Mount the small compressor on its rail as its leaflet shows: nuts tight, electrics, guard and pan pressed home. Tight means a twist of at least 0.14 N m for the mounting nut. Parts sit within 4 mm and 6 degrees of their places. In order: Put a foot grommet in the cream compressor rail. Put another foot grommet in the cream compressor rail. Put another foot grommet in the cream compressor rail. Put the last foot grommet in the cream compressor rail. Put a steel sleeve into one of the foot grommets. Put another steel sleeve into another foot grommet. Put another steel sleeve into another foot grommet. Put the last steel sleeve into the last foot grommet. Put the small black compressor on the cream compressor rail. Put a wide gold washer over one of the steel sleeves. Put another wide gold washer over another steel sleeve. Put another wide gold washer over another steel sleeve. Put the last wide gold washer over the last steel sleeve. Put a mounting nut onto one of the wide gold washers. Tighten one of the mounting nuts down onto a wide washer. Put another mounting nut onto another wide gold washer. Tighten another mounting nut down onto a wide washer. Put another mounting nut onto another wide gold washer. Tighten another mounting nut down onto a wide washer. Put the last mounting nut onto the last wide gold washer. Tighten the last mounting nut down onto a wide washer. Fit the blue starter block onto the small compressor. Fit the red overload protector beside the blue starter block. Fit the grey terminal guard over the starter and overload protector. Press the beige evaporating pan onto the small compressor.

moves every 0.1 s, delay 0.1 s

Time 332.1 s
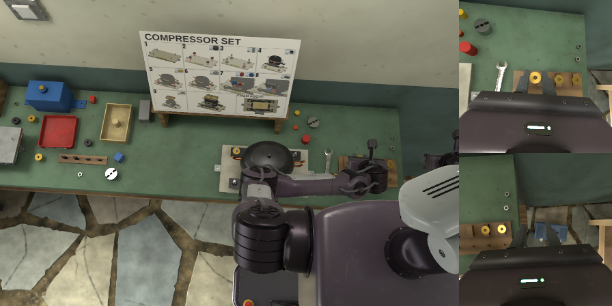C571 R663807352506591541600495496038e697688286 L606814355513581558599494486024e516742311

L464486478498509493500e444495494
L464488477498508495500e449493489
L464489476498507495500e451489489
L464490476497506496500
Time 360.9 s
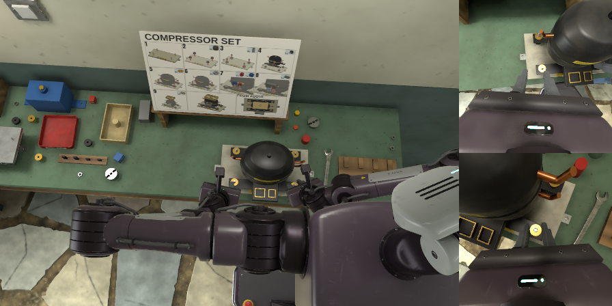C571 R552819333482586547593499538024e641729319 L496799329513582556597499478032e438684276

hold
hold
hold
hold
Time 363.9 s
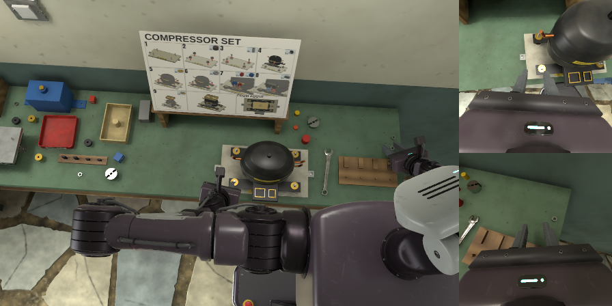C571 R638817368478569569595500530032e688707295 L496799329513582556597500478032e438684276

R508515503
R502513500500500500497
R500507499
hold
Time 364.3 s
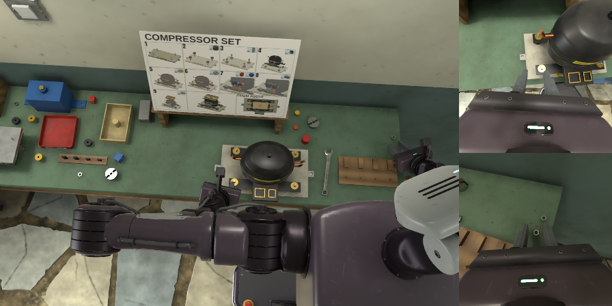C571 R641823370477567571595500531029e686710296 L496799329513582556597499478032e438684276

hold
hold
R500500499
hold
hold
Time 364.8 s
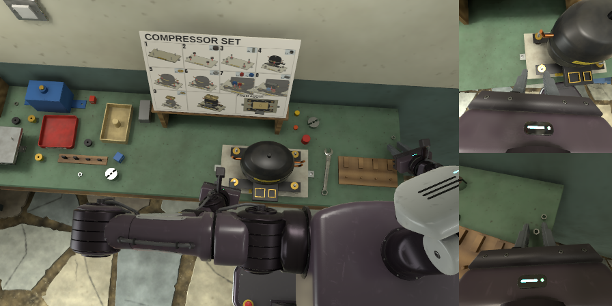C571 R641824369478567571595500530025e685711297 L496799329513582556597499478032e438684276

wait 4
R499499499
hold
R500499499
hold
hold
R501501499
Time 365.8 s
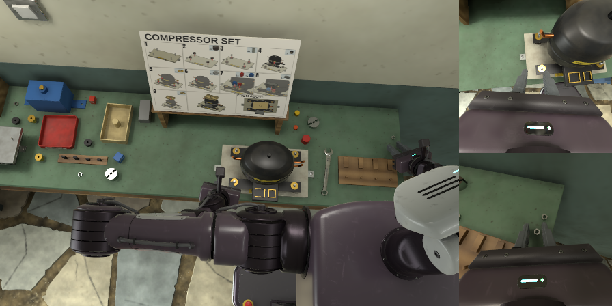C571 R641824369478567571595500530025e685711297 L496799329513582556597499478032e438684276

R501502500
R500503500
R500503500
R500504499
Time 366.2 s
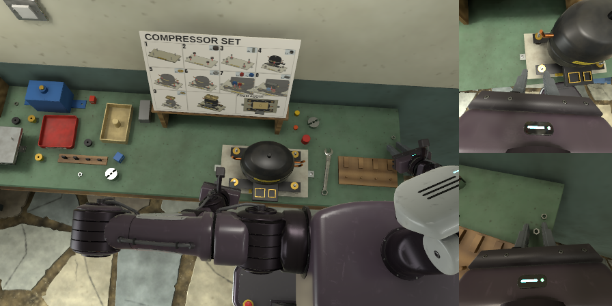C571 R641825370478567571595500531025e685712297 L496799329513582556597499478032e438684276

R500504499
R501504499
hold
R500501499
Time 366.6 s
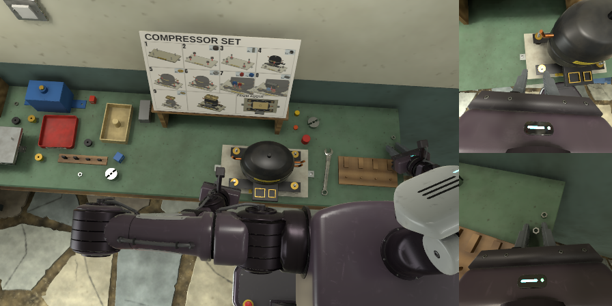C571 R641827370478567571595500531025e684713297 L496799329513582556597499478032e438684276

hold
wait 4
R500500500501500500497
hold
R500500499
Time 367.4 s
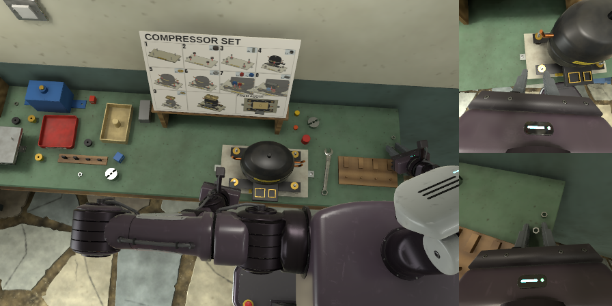C571 R641827370478567571595500530025e683714297 L496799329513582556597499478032e438684276

hold
hold
R501500499500500500497
hold
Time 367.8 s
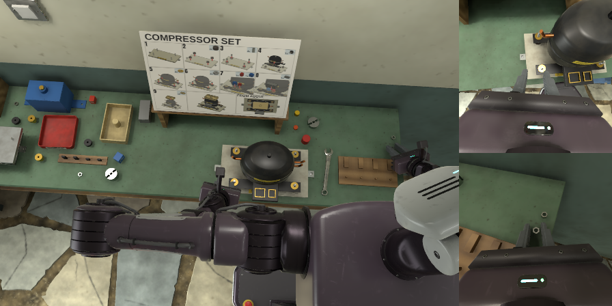C571 R641827370477567571595500530019e683714297 L496799329513582556597499478032e438684276

R501500499500500500497
hold
R501500500500501500497
hold
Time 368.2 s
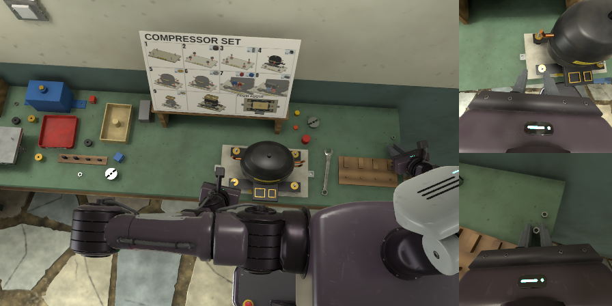C571 R641827370477567571595500530013e683714297 L496799329513582556597499478032e438684276

R501500500500500500497
hold
R500500499500500500497
R500500499
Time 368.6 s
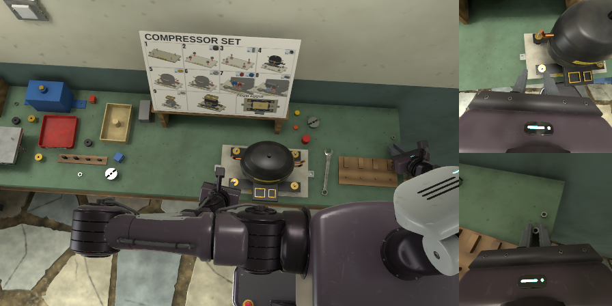C571 R641827370478567571595500530012e683714297 L496799329513582556597499478032e438684276

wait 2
R500494499
R499487499
R497481501500499500500
R491479501501496499500
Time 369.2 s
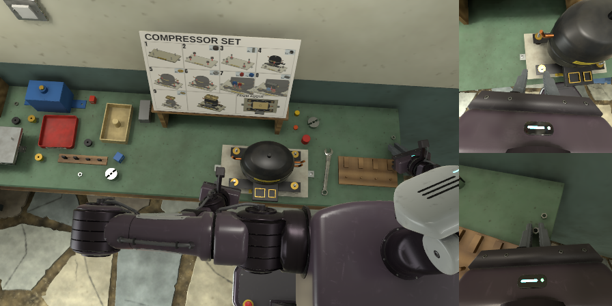C571 R641824370478567571595500530012e686710296 L496799329513582556597499478032e438684276

R479481503502491499500
R467486502501486499500e498493511
R462490498500485499500
R461493493500484499500
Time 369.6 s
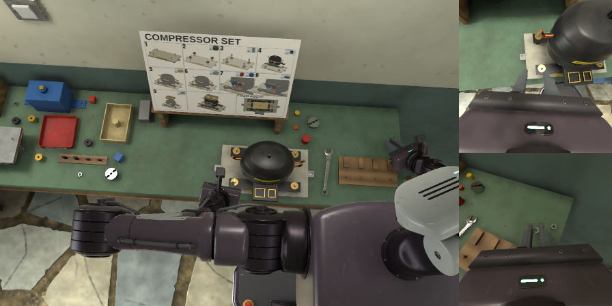C571 R630816371468566568589498545012e686707299 L496799329513582556597499478032e438684276

R462495487500484499500
R463496485500484499500
R463497482499484499500e496503505
R465499480499485499500
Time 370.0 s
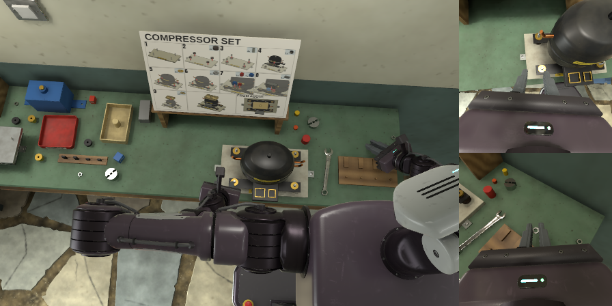C571 R613815365453567558576497565012e684707302 L496799329513582556597499478032e438684276

R465499479499484499500
R466500478499484499500
R466500477499484500500
R466499476499484501500
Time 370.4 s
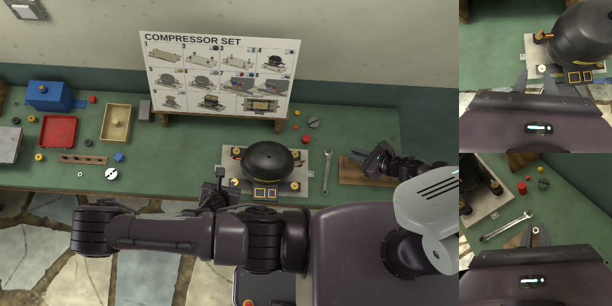C571 R597815356442569544558497582012e681708306 L496799329513582556597499478032e438684276

R468499475499485501500
R469499475499485501500
R469498476499484501500e490506507
R470497477499484501500
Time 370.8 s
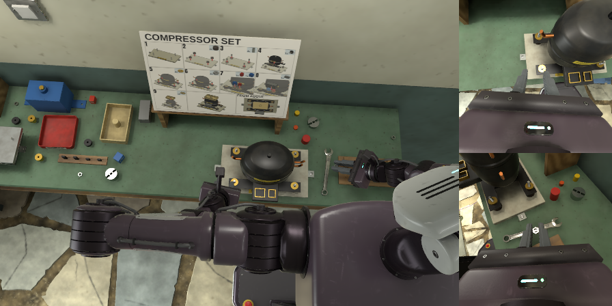C571 R582814345432568528536498593012e676710310 L496799329513582556597499478032e438684276

R471496477499484501500
R472495479500484501500
R472494481500484501500
R473493483499484501500
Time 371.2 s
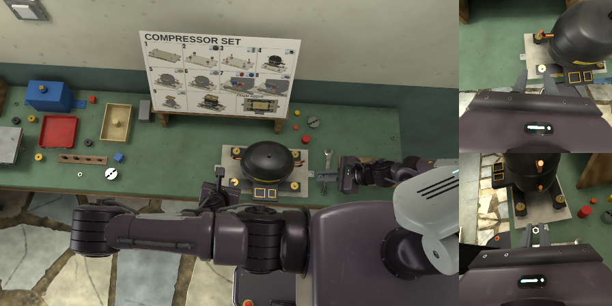C571 R569813336427568509512499599012e670711316 L496799329513582556597499478032e438684276

R474492486499484501500
R475491490500485501500
R478493495500488500500
R482496498500491500500
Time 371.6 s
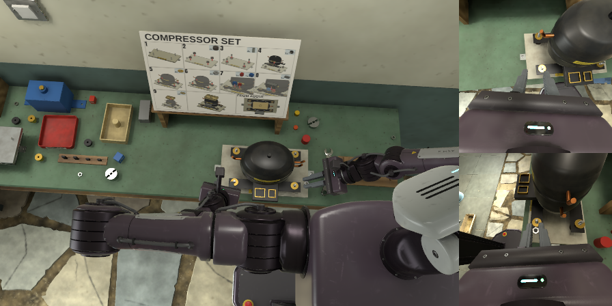C571 R557809331426567491489500599012e661710324 L496799329513582556597499478032e438684276

R487502500500495500500
R491506501
R496505500
hold
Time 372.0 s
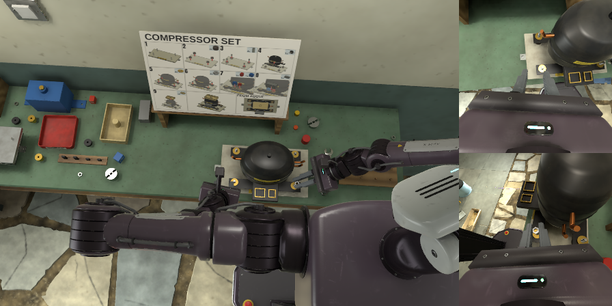C571 R551811331427567487482500598012e655712326 L496799329513582556597499478032e438684276

hold
hold
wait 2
R502499500
hold
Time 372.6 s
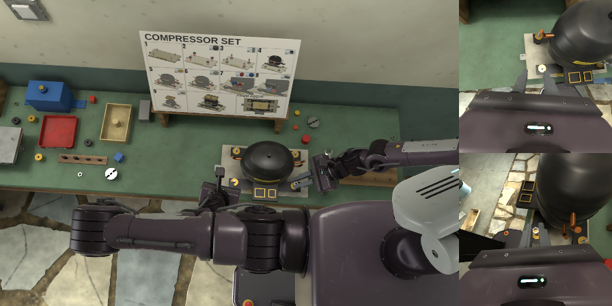C571 R551811331427567487482500598012e656712326 L496799329513582556597499478032e438684276

hold
hold
R501500499
R501501499
R501502499
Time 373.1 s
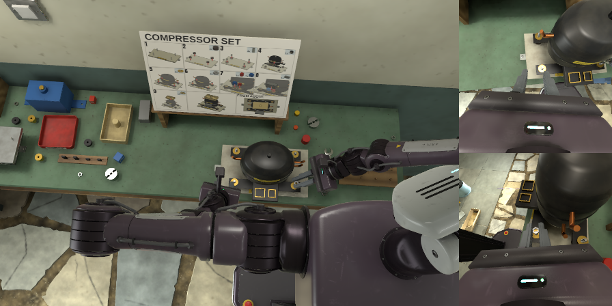C571 R552811332427567487483500598012e656712326 L496799329513582556597499478032e438684276

R501503499
hold
R501501499
hold
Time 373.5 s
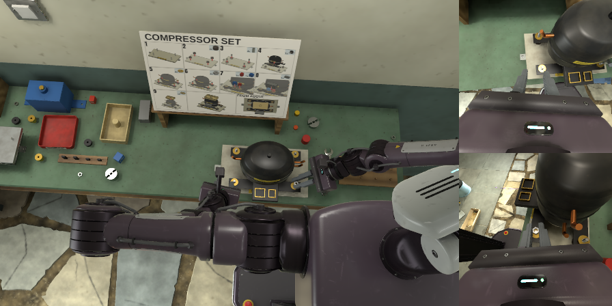C571 R552812332427567487482500598012e655712326 L496799329513582556597499478032e438684276

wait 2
R501500499
hold
R501501499
R501501499
R501501499
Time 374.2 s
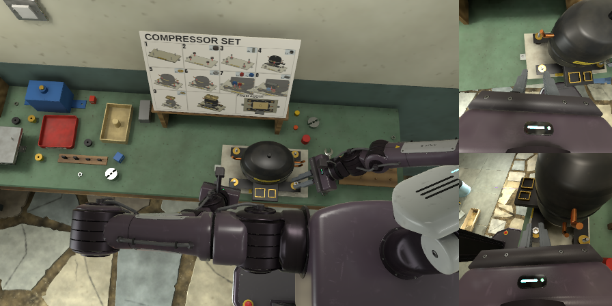C571 R552813332427567487482500598012e655713325 L496799329513582556597499478032e438684276

R501501499
R501501499
R501501499
R501501499
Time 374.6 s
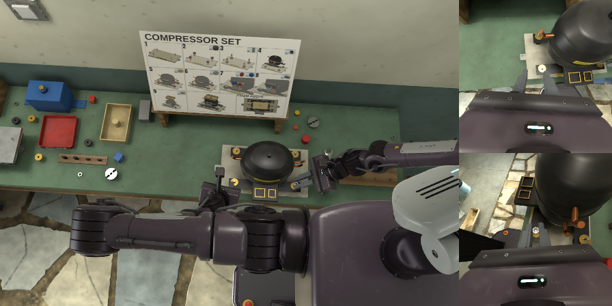C571 R552814332427567487482500598012e655713325 L496799329513582556597499478032e438684276

R501501499
R501501499
hold
hold
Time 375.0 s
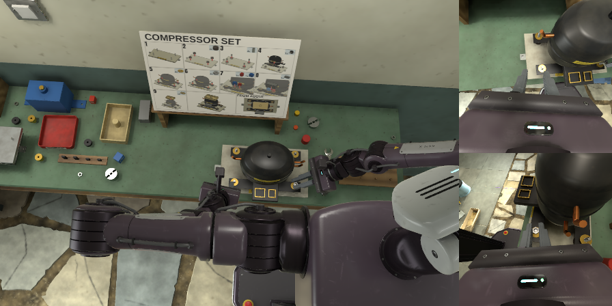C571 R552814332427567487482500598012e654714325 L496799329513582556597499478032e438684276

hold
R501500499
R501501499
R501501499
R501501499
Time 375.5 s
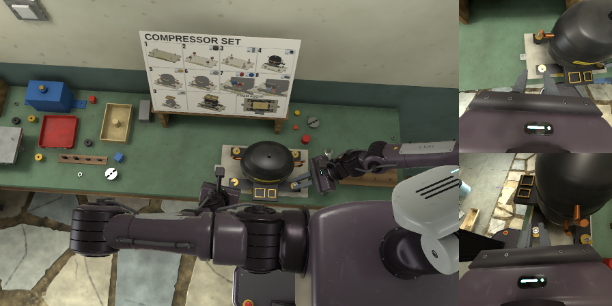C571 R552815332427567487483500598012e654714325 L496799329513582556597499478032e438684276

R501501499
R501501499
R501501499
R501501499
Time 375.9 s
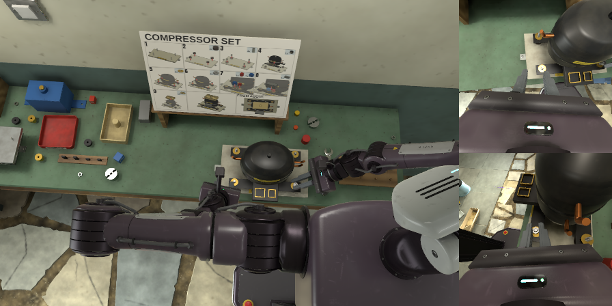C571 R552816332427567487482500598012e654714325 L496799329513582556597499478032e438684276

R501501499
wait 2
R501501500
hold
R501502500
